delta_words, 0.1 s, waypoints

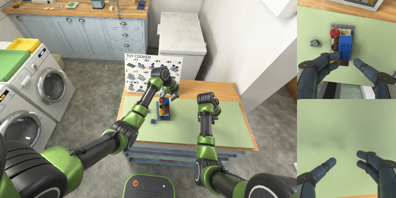R 371 808 384, 0 100 0, -99 0 13, 42, tips 0 -30 145, 12 29 146, -12 29 146. L 129 721 488, 0 100 -1, 100 0 0, 29, tips 0 23 145, 12 -23 147, -12 -23 146. Base. Camera 884, 0 83 56, 100 0 0

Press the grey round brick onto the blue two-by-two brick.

R away 1 cw 1 close 1t500500500i500500500m500500500 L right 1 up 3 away 1 tipaway 0 open 10t500506500i500495500m500496500 B500500500
